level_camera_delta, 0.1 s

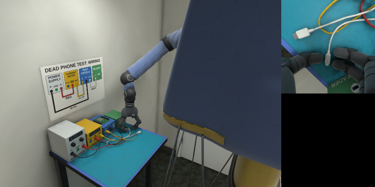R -68 651 1022, -3 100 -1, -96 -3 -29, 21, tips 0 -23 158, 15 21 160, -15 21 160. Camera 660, 0 35 94, 100 -1 0

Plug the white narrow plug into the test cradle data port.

R501500496500500500501t500500500i500500500m500501500
